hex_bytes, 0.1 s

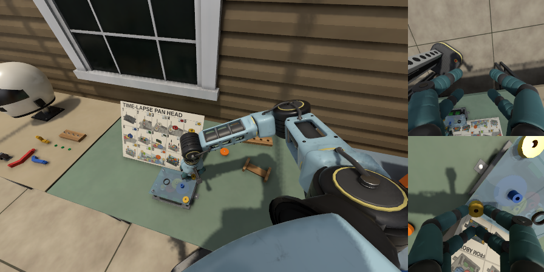R -51 586 312, -5 99 11, -93 0 -37, 18, tips 19 -17 130, 19 17 130, -19 5 127, -19 -7 127. L -500 305 -155, 0 100 0, -91 0 42, 40, tips 19 28 131, 19 -28 131, -19 -28 131, -19 27 131. Base. Head -30 48. Camera 676, 0 74 67, 100 0 0

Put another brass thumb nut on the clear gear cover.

80281D8007D5805695F948007AF81B80087283280082B8198007D980F800800800800800800A36800800800800800800800800800800800800800800800800800
